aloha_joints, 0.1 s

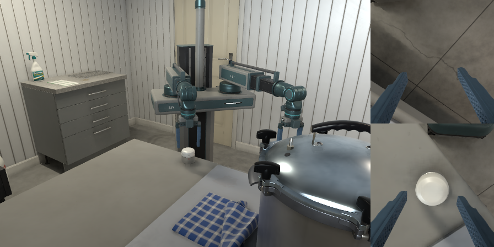R joints 1 5 18 0 -90 0, 473 -180 88, 0 0 -100, 2 100 0, 80. L joints 9 45 91 0 -90 -9, 581 255 87, 0 0 -100, 0 100 0, 80. Torso joints 597. Camera 1536 -403 597, -92 18 -35, 20 98 -1
[0.159, 0.045, 0.091, 0.002, -1.569, -0.159, 1.00, 0.024, 0.005, 0.018, 0.000, -1.574, 0.000, 1.00, 0.597]

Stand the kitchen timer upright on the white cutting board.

[0.158, 0.045, 0.091, 0.002, -1.569, -0.159, 1.00, 0.024, 0.005, 0.019, 0.000, -1.575, 0.000, 1.00, 0.592]
